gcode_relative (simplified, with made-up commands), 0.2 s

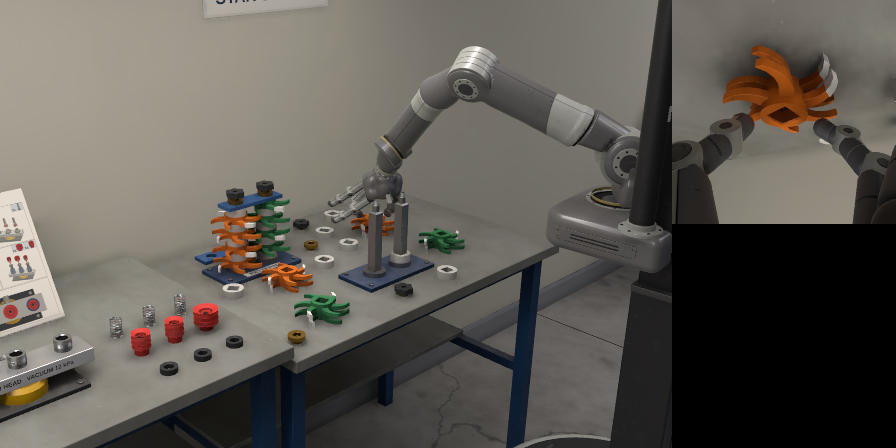R 786 5 60, 46 -29 -84, 57 82 3, 62, tips 0 -44 176, 30 122 159, 0 41 178, -30 122 160. Base. Camera -705 1824 903, 63 -70 -35, -74 -67 1

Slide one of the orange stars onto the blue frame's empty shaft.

G91 G1 X-0.4 Y0.3 Z-10.9 A0.0 B0.0 C0.0 S51.9
M100 (thumb) 0.0 2.7 0.0
M100 (index) 0.0 -0.9 0.9
M100 (middle) 0.0 -2.6 0.0
